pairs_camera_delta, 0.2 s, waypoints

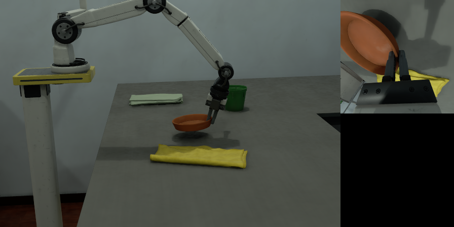R 148 23 1780, -25 92 31, 95 30 -11, 7. Camera 571, -3 -96 -27

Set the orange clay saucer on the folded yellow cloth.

position x=+4 y=+16 z=-54 rotation rx=-0.6 ry=-8.9 rz=-1.5 grip=-6
